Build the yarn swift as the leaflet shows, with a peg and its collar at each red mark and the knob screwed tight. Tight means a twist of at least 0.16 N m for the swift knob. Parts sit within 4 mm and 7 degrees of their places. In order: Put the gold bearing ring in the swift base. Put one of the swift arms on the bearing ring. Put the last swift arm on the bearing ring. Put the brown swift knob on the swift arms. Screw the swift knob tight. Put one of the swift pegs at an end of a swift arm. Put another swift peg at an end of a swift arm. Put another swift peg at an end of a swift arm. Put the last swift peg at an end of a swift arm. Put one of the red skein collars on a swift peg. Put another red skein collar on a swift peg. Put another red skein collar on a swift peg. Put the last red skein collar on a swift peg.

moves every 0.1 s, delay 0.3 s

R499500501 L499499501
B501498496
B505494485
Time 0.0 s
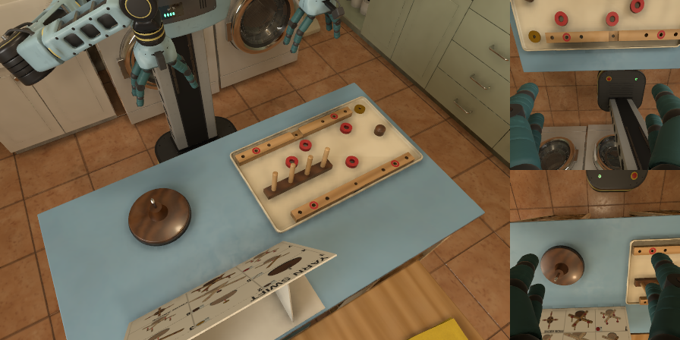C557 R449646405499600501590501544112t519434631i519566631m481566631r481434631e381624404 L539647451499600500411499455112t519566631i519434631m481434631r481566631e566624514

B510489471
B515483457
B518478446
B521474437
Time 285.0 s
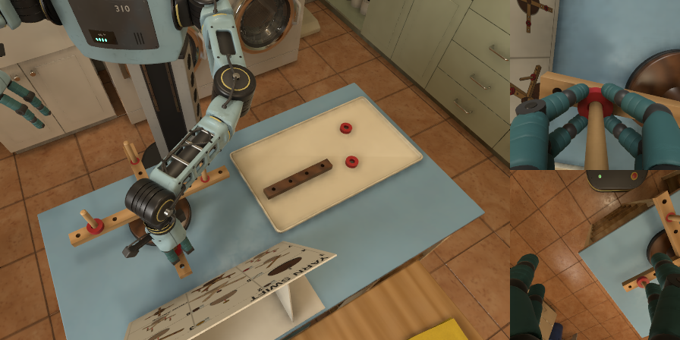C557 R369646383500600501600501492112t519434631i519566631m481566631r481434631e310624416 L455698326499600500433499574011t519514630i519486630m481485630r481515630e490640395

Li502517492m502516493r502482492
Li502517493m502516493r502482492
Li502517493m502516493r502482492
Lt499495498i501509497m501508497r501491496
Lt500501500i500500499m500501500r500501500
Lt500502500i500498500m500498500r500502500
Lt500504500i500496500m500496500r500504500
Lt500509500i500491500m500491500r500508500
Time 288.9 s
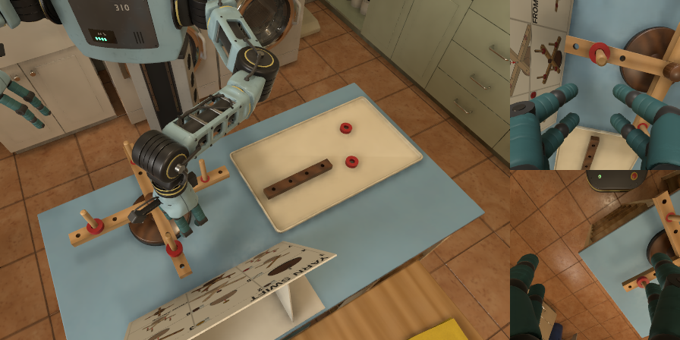C557 R369646383500600501600500492112t519434631i519566631m481566631r481434631e310624417 L468671335499600499433500574035t518526631i519475631m481475631r481525631e508631402

L552500533
L552501533
L552503534
L551505534
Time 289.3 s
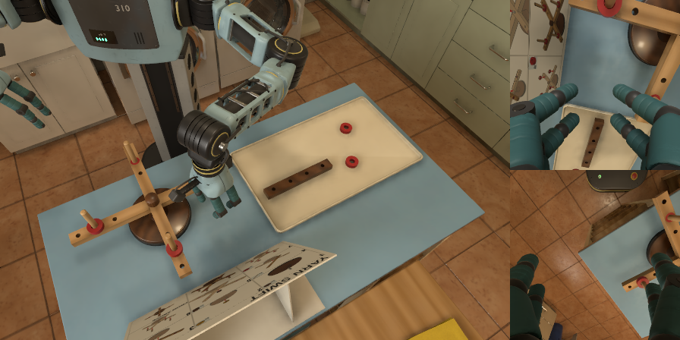C557 R370646383500600501600500492112t519434631i519566631m481566631r481434631e310624416 L483671344499600499433500574035t518526631i519475631m481475631r481525631e519631411

L550508534
L549512533
L547515533
L546518533
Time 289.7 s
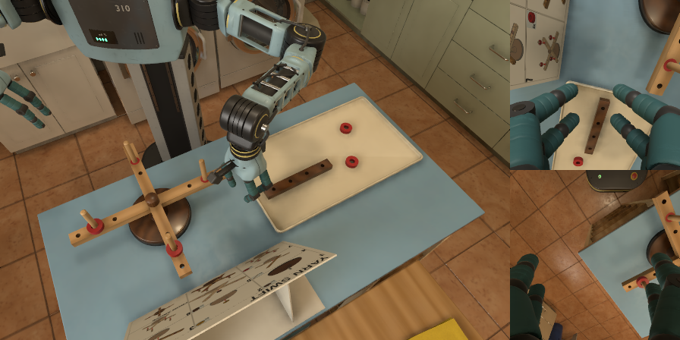C557 R370646383500600501600501492112t519434631i519566631m481566631r481434631e310624416 L501673356499600499433500574035t518526631i519475631m481475631r481525631e533632427

L546519533
L547520532
L547520532
L547521532
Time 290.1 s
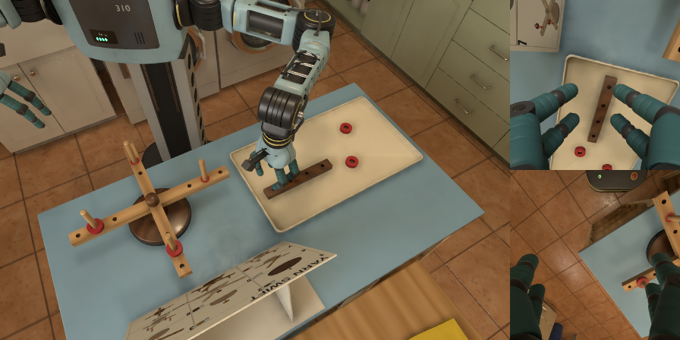C557 R370646383500600501600501492112t519434631i519566631m481566631r481434631e310624416 L517678366499600500433499574035t518526631i519475631m481475631r481525631e539631441

L547521533
L547521533
L548520532
L548520532e501495525
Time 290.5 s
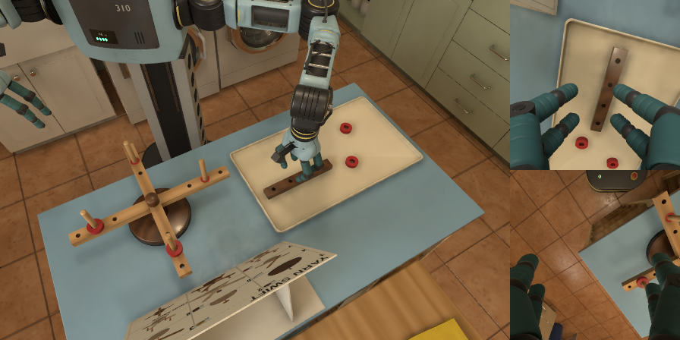C557 R370646383500600501600501492112t519434631i519566631m481566631r481434631e310624416 L532685375499600500433499574035t518526631i519475631m481475631r481525631e541629453

L548520532e500497522
L547521532
L547521532
L545521532
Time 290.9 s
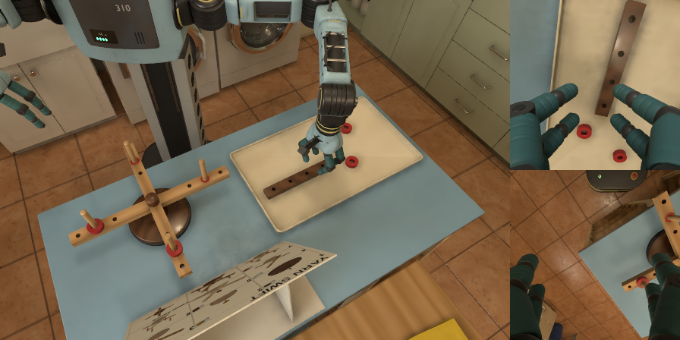C557 R370646383500600501600501492112t519434631i519566631m481566631r481434631e310624416 L548692385499600500433499574035t518526631i519475631m481475631r481525631e542626462

L542521531
L538522529
L532523524
L526523519
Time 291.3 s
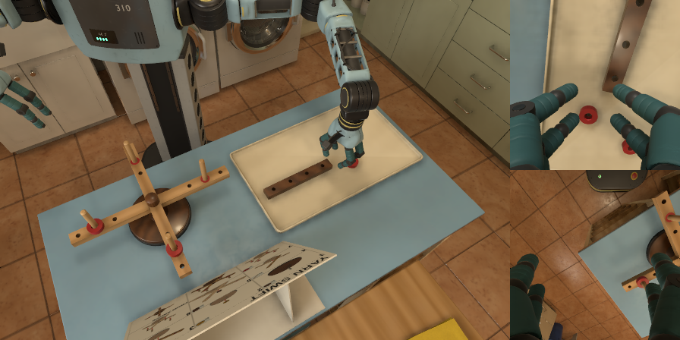C557 R370646383500600501600501492112t519434631i519566631m481566631r481434631e310624416 L563699395498600500433499574035t518526631i519475631m481475631r481525631e541625467

L519522513
L513521509
L507518506
L502514503
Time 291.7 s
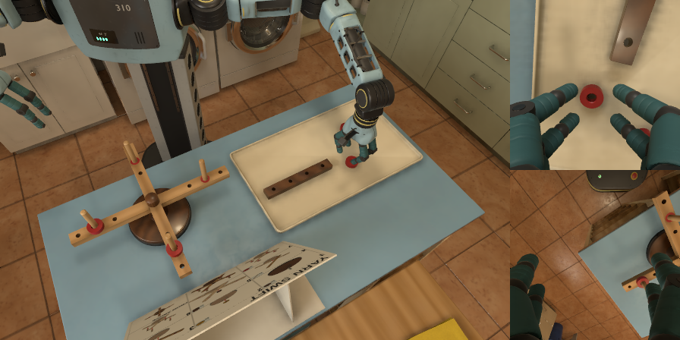C557 R370646383500600501600501492112t519434631i519566631m481566631r481434631e310624416 L572706402498600500433499574035t518526631i519475631m481475631r481525631e541626468

L500510502
L499507501
hold
hold
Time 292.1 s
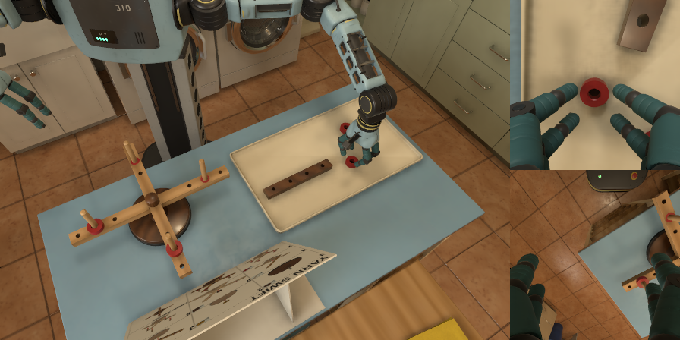C557 R370646383499600501600501492112t519434631i519566631m481566631r481434631e310624416 L576713404499600500433499574035t518526631i519475631m481475631r481525631e541627465

hold
hold
hold
hold
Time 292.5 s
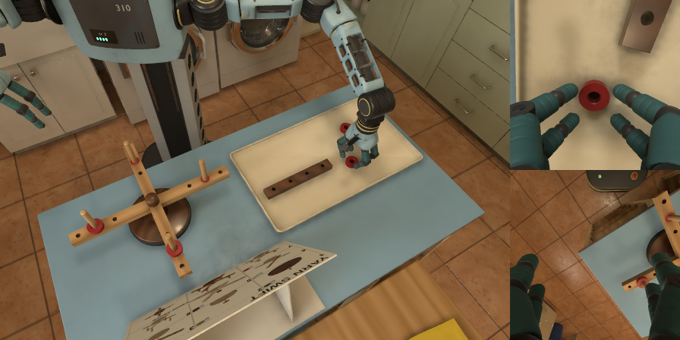C557 R370646383499600501600501492112t519434631i519566631m481566631r481434631e310624416 L576714404499600500433499574035t518526631i519475631m481475631r481525631e541627465

hold
L498498500
hold
hold
L499499501
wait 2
L499500501
